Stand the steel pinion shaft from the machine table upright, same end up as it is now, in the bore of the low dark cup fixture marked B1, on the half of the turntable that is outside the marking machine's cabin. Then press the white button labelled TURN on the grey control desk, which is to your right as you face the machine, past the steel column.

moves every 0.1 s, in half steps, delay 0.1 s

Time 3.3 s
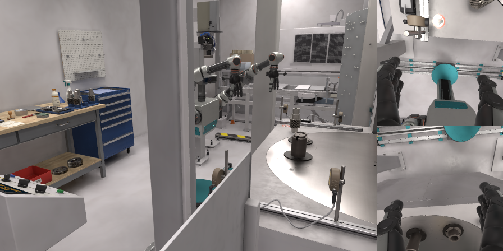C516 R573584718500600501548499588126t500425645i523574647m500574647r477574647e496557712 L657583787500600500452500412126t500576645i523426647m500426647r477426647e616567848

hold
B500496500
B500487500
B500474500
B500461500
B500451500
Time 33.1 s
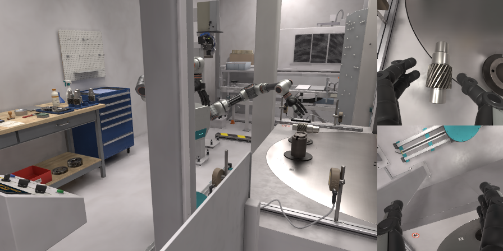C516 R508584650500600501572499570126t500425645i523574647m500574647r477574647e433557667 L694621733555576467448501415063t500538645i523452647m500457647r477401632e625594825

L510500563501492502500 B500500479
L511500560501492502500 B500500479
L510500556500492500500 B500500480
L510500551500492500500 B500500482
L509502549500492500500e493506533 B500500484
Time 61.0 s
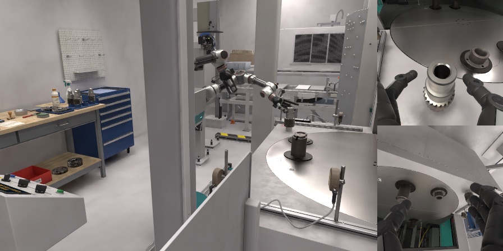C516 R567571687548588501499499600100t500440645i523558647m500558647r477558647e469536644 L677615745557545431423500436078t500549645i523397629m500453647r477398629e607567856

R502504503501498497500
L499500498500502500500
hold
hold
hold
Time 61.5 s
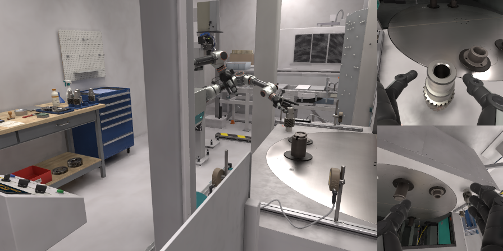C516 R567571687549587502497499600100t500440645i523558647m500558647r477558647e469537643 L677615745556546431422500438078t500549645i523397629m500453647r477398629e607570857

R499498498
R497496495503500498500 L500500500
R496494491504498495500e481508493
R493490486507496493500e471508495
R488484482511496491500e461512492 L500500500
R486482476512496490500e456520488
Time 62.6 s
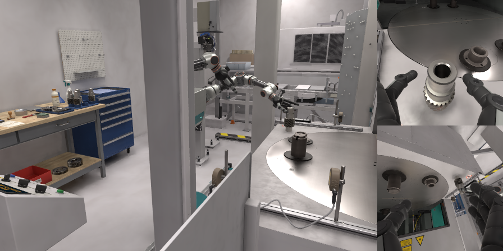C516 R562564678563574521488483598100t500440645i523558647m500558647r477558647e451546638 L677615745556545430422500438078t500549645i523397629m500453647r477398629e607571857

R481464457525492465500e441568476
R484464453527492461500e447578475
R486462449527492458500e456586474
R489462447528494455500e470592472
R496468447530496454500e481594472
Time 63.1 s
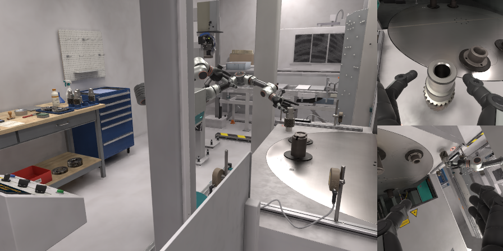C516 R557552666581541542471467590100t500440645i523558647m500558647r477558647e436566632 L677615745556545430422500438078t500549645i523397629m500453647r477398629e607570857

R505474449530496454500e496598469
R515480450529498457500e514600467
R528488455528500460500e531596467
R543496467527502465500e547584469
R557506481525502472500e561574472
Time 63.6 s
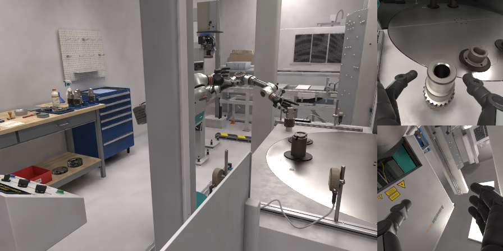C516 R560545652587492549452460578100t500440645i523558647m500558647r477558647e437592624 L677615745556545430422500438078t500549645i523397629m500453647r477398629e607570857

R573514497520502480500e574564475 Le498498501
R585520516517502486500e589552475
R596524540512500492500e598532478
R600534561503500501500e598516485
R597538582494500506500e599500490
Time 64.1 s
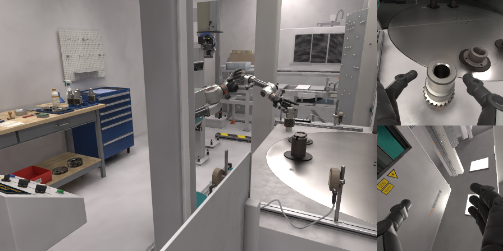C516 R580549653584469545445455571100t500440645i523558647m500558647r477558647e458608617 L677615745556546431422500438078t500549645i523397629m500453647r477398629e607570857

R595544596489498512500
R585554607482496517500
R574560609475496517500e585464506
R563566610471496517500e579458510 Le501506502
R551574606466496520500e569446514
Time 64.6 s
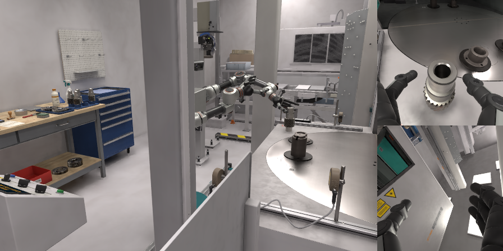C516 R605562680585484551447459575100t500440645i523558647m500558647r477558647e485603616 L677615745556546431422500438078t500549645i523397629m500453647r477398629e607570857

R537574593463498520500
R527574578462498518500
R519572564461498516500
R513566552462498515500
R508560538467498515500
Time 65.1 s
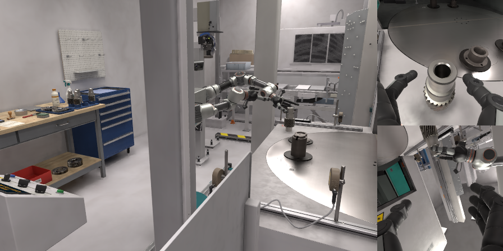C516 R616583704583517553450479584100t500440645i523558647m500558647r477558647e501588621 L677615745556545431422500438078t500549645i523397629m500453647r477398629e607570857

R505554526470498513500
R501544516473498510500
R499534510479500509500
R500524507487500506500
R501514504492500503500
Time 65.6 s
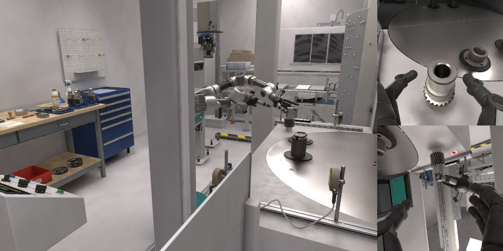C516 R617598710579538547450497587100t500440645i523558647m500558647r477558647e507577626 L677615745556545430422500438078t500549645i523397629m500453647r477398629e607570857

hold
R500500500498500501500
R499500498
hold
R500500500 Lt500498500m500502500
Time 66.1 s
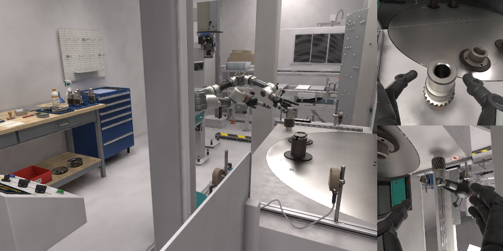C516 R617600711579541546450500587100t500440645i523558647m500558647r477558647e508575627 L677615745556545430422500438078t500549645i523397629m500453647r477398629e607570857

R504504502 Lt500495500m500505500e501506502
R509508506
R518514509 L500502500m500505500e504512502
R526522514 L501500497m500505500e506514501
R535528520 Lt500495500m500505500e503508501
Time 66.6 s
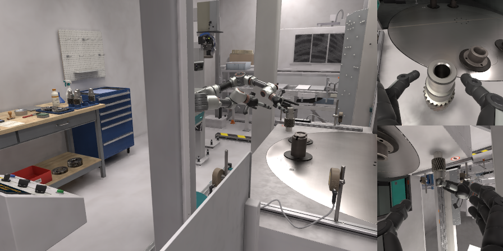C516 R619601712579542546450499587100t500440645i523558647m500558647r477558647e510576627 L677615745556545431422500438070t500545645i523397629m500457647r477398629e608572858

R540532521 Lm500505500
R544534523 Lt500495500m500505500
R546536527 Lt500495500m500505500
R548536528 Lt500495500m500505500
R550536529 Lt500495500m500505500
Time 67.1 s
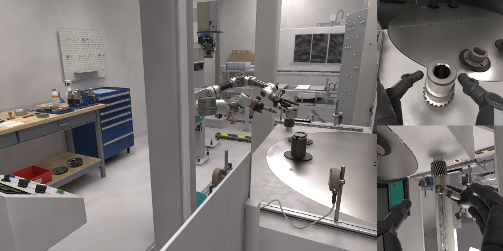C516 R630610718579542546450499587100t500440645i523558647m500558647r477558647e523584632 L677615744556545431422500438057t500540645i523397629m500464647r477398629e608573858

R549536527 Lt500495500m500505500
R549536527 Lt500495500m500505500
R546532527 Lt500495500m500505500
R543530525 Lt500495500m500505500
R539526522 Lt500499500m500505500
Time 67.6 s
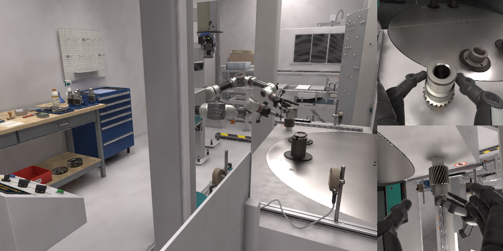C516 R644620726579542546450499587100t500440645i523558647m500558647r477558647e536592641 L677615744556546431422500438044t500533645i523397629m500471647r477398629e608573858

R535522520 Lt500496499m500506498
R531520518 Lt500487497i500503503m500520494r500503503
R529516515 Lt500478493i500506505m500531487r500506505
R522512512 Lt500476492i500506505m500534485r500506505
R517510511 Lt500475492i500506505m500535485r500506505
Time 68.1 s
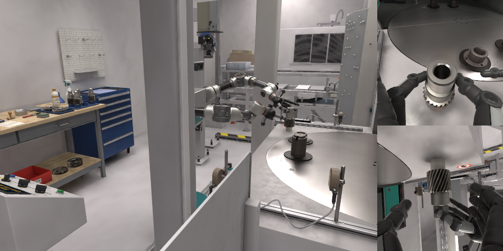C516 R654626731579542546450499587100t500440645i523558647m500558647r477558647e544597648 L677616744556545431422500438039t500531645i523400631m500474646r477400631e608573858

R513508508 Li500506505r500506505
R508504504 Li500506505r500507505
Li500506504r500507505
R500500500 Lr500507504
Li500503502r500506504
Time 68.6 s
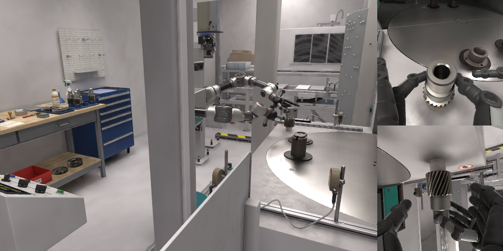C516 R657628733579541546450499587100t500440645i523558647m500558647r477558647e546599651 L677616744556545431422500438038t500530644i523409639m500474646r477410639e608573858

Li500504502r500505503
Lr500505502
R504502502 Li500503502r500502501
R508504504 Li500504502r500502501
R515506509 Lr500504501
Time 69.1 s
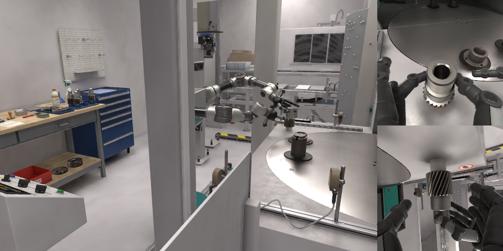C516 R657628733579541546450499587100t500440645i523558647m500558647r477558647e547599651 L677616744556545431422500438038t500530644i523414642m500474646r477418643e608573858

R522510512 Li500502501r500503501
R527514516 Li500502501r500503501
R532516520
R535516520
R537516519
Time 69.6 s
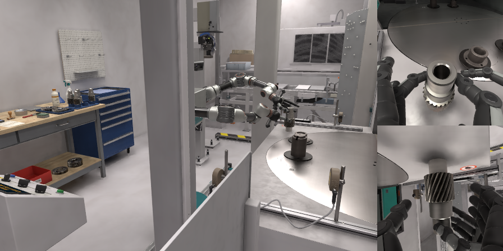C516 R664631737579542546450499587100t500440645i523558647m500558647r477558647e551601657 L677616744556546431422500438038t500530644i523418644m500474646r477421644e608573858

R537516519
R534516518
R528514517
R524512515
R518508512
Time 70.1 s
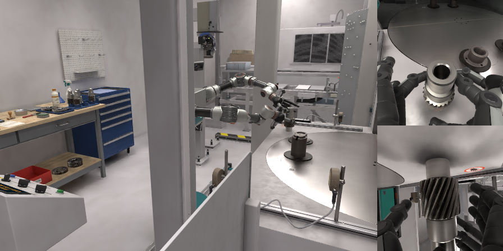C516 R673636742579542546450499587100t500440645i523558647m500558647r477558647e557603667 L677616744556546431422500438038t500530644i523419644m500474646r477421645e608573858

R510506508
R506502501
R501500502
hold
hold
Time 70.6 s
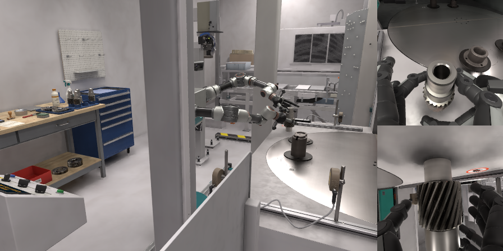C516 R676637743579541546450499587100t500440645i523558647m500558647r477558647e559604671 L677616744556545431422500438038t500530644i523419644m500474646r477421645e608573858

Rt500503500i500498500m500498500r500498500
Rt500506500i500495500m500495500r500495500
Ri500495500m500495500r500495500
Ri500495500m500495500r500495500
Ri500495500m500495500r500495500
Ri500495500m500495500r500495500
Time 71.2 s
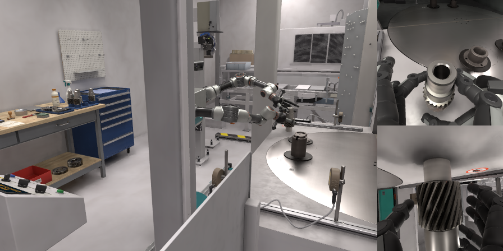C516 R676637743579541546450499587090t500445645i523553646m500553646r477553646e559604671 L677616744556545431422500438038t500530644i523419644m500474646r477421645e608573858

Rt500502500i500495500m500495500r500495500
Rt500503500i500495500m500495500r500495500
Rt500504500i500495500m500495500r500495500
Rt500504500i500495500m500495500r500495500
Rt500505500i500495500m500495500r500495500
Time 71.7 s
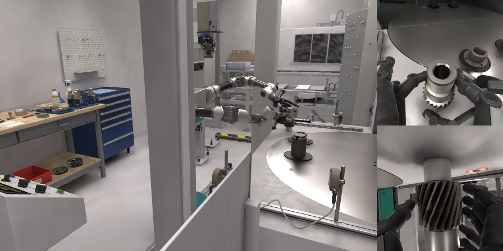C516 R676637743579541546450499587080t500448645i523545646m500545646r477545646e559604671 L677616744556545431422500438038t500530644i523419644m500474646r477421645e608573858

Rt500505500i500495500m500495500r500495500
Rt500505500i500495500m500495500r500495500
Rt500504500i500495500m500499500r500495500
Rt500504500i500499500r500495500
Rt500504500r500495500
Rt500501500r500499500
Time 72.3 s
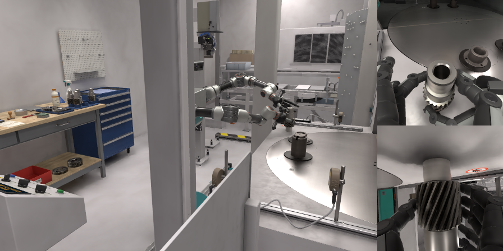C516 R676637743579541546450499587069t500455645i523541646m500542646r477538647e559604671 L677616744556545431422500438038t500530644i523419644m500474646r477421645e608573858

Rt500508500i500494500m500495500r500496500
Rt500518498i500489499m500490499r500491499
Rt500525495i500486498m500486498r500486498
Ri500486498
Rt500525495i500484498m500485498r500485498
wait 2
R500498500
hold
R499496498 L498496501
R499492498 L498494501
R499490498 L498490501
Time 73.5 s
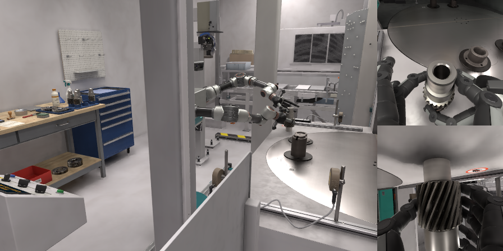C516 R676637743578542546450499586065t500457645i523539646m500540646r477537647e559603671 L677616744556546431422500438038t500530644i523419644m500474646r477421645e608573858

R499488498 L498488501
R499484498 L498486501
R497482499 L497484499
R496480501 L494480502
R493478500 L492480503
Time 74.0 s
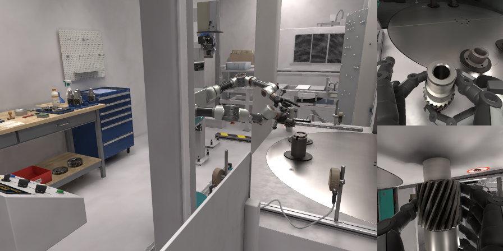C516 R677637743578542546450499587065t500457645i523539646m500540646r477537647e559602671 L678615744555546431422500438038t500530644i523419644m500474646r477421645e608573858

R491480501 L491482501
R491484501 L491486501
R492482498502500499500
hold
hold
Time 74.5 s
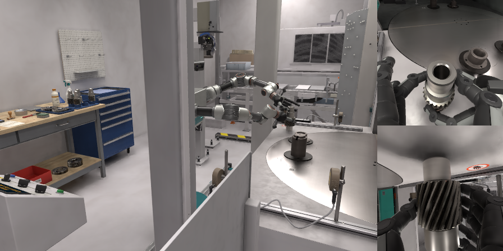C516 R677635743578542546450499587065t500457645i523539646m500540646r477537647e559601671 L678613744555546430422500438038t500530644i523419644m500474646r477421645e608573858

R491486501
hold
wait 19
R493486500 L494490502
R493484500 L494488502
R493482500 L494484502
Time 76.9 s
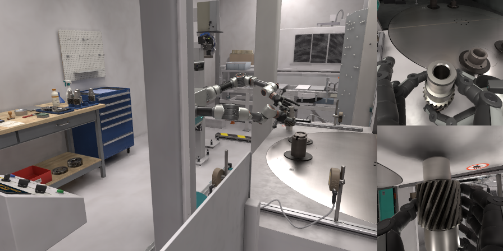C516 R677635743578542546450499587065t500457645i523539646m500540646r477537647e559601671 L678613744555546431422500438038t500530644i523419644m500474646r477421645e608573858

R490480499 L492482503
R490478499 L492478503
R492476498 L493478500
R493476497 L493476500
R492474496 L493476500
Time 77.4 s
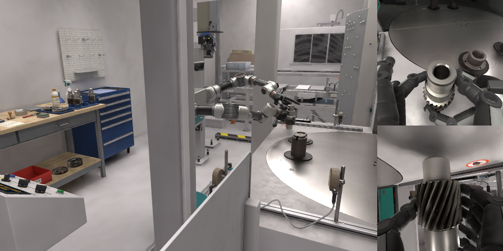C516 R677632743578542546450499587065t500457645i523539646m500540646r477537647e559599671 L678611744555546431422500438038t500530644i523419644m500474646r477421645e608572858

R491472494 L492470498
R491472494 L491470497
R492472491 L491470494
R492472488 L493472493
R491474487 L492472491
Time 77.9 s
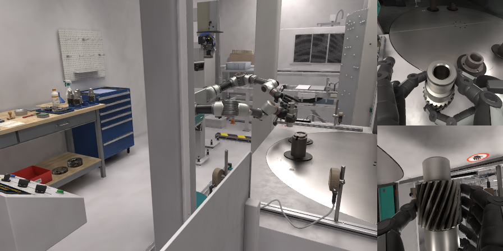C516 R676627741578542546450499587065t500457645i523539646m500540646r477537647e558594670 L677606742555546431422500438038t500530644i523419644m500474646r477421645e607571857

R492474484 L491472489
R491472482 L491472487
R491474479 L491472482
R492474477 L491474479
R491474475 L491474479
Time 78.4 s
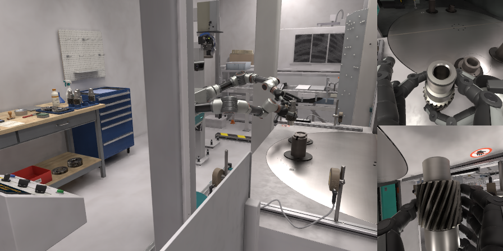C516 R676623737579542546450499587065t500457645i523539646m500540646r477537647e556589668 L677602738555546431422500438038t500530644i523419644m500474646r477421645e608569854

R491476472 L491476475
R491476468 L490476473
R490478466 L489476469
R490480463 L488478467
R489482462 L490480466
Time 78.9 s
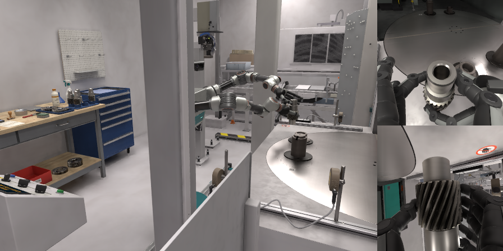C516 R676620728579542546450499587065t500457645i523539646m500540646r477537647e553583665 L676598729555546431422500438038t500530644i523419644m500474646r477421645e609567846

R491482461 L490480463e499484462
R492482459 L489480462
R490484459 L488480460
R489486457 L488484460
R489486454 L489484457
